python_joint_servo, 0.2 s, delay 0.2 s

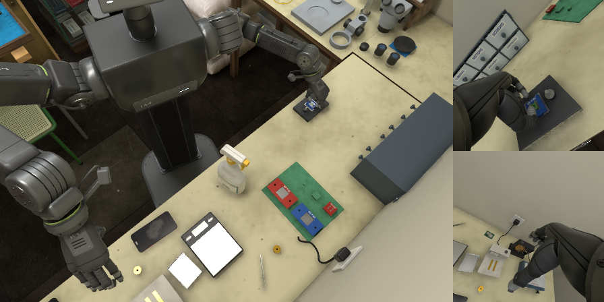R joints -16 140 30 106 -67 53 -137, 514 -240 1283, 0 0 -100, 100 0 0, 81, tips 13 -10 103, 18 89 104, 3 89 105, -11 90 102, -24 88 86. L joints -50 22 53 112 63 -53 -24, 197 539 854, 0 0 -100, -97 -25 0, 11, tips 14 -23 91, 14 -56 92, 6 -36 62, -8 -33 55, -18 -33 50. Torso joints 789. Base. Camera 683 -76 1903, -39 19 -90, 44 90 0
right.servo_j([-0.281, 2.439, 0.527, 1.845, -1.174, 0.925, -2.393])
right.gripper.move(0.081)
right.move_thumb(0.013, -0.010, 0.103)
right.move_index(0.018, 0.089, 0.104)
right.move_middle(0.003, 0.089, 0.105)
right.move_ring(-0.011, 0.090, 0.102)
right.move_little(-0.024, 0.088, 0.086)
left.servo_j([-0.877, 0.384, 0.924, 1.947, 1.100, -0.927, -0.412])
left.gripper.move(0.011)
left.move_thumb(0.014, -0.023, 0.091)
left.move_index(0.014, -0.056, 0.092)
left.move_middle(0.006, -0.036, 0.062)
left.move_ring(-0.008, -0.033, 0.055)
left.move_little(-0.018, -0.033, 0.050)
torso.move(0.789)
base.move(0.000, 0.000, 0.000)

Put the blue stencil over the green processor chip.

left.servo_j([-0.901, 0.395, 0.965, 1.993, 1.115, -0.965, -0.376])
left.gripper.move(0.010)
left.move_index(0.014, -0.056, 0.091)
left.move_middle(0.005, -0.036, 0.062)
left.move_ring(-0.008, -0.034, 0.055)
